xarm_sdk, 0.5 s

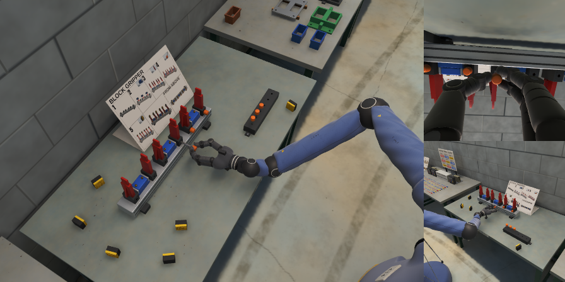R 958 -128 94, 95 27 -17, -28 96 0, 8, tips 0 -15 176, 15 13 178, -15 18 178. Base. Camera 299 433 1379, 41 -41 -82, -70 -71 0
arm.set_servo_cartesian([958.4, -128.4, 94.1, -178.9, 80.0, -163.0])
arm.set_gripper_position(46)
arm.move_thumb(0.0, -15.2, 176.0)
arm.move_index(15.2, 13.3, 178.1)
arm.move_middle(-15.2, 17.8, 177.8)
base.move(0.0, 0.0, 0.0)

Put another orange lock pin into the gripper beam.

arm.set_servo_cartesian([997.1, -118.1, 94.5, -179.0, 80.1, -163.1])
arm.set_gripper_position(0)
arm.move_thumb(0.0, -2.7, 170.6)
arm.move_index(15.2, 5.4, 175.1)
arm.move_middle(-15.2, 6.1, 173.8)
